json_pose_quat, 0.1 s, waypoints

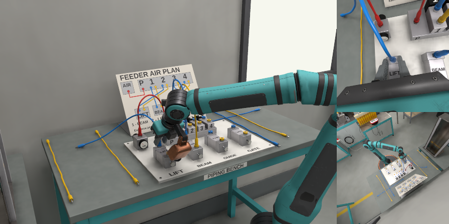R 364 308 87, 55 15 -82, 27 -96 0, 26. Camera -724 596 623, 90 -27 -35, -29 -96 -3
{"arm": {"position": [0.364, 0.308, 0.087], "rotation": [0.041, -0.945, -0.128, -0.298], "gripper": 0.026}}

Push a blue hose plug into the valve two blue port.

{"arm": {"position": [0.348, 0.310, 0.132], "rotation": [0.039, -0.947, -0.128, -0.291]}}
